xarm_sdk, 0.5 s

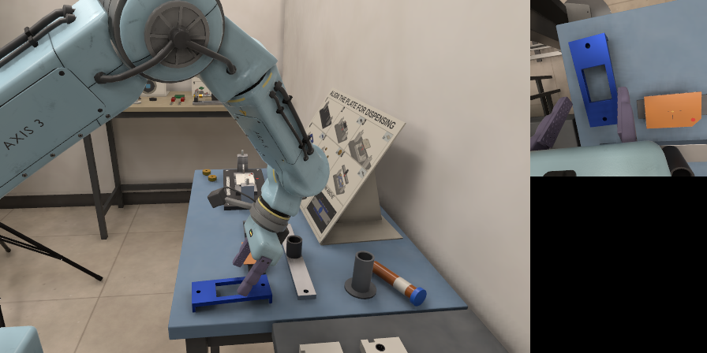R 285 -404 49, -4 50 -87, 100 8 0, 66. Camera -252 -386 436, 92 -10 -39, -10 -99 2
arm.set_servo_cartesian([285.1, -403.7, 48.7, -179.9, -30.0, 94.5])
arm.set_gripper_position(776)

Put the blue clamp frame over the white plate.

arm.set_servo_cartesian([283.5, -392.0, 28.6, -179.9, -30.0, 94.5])
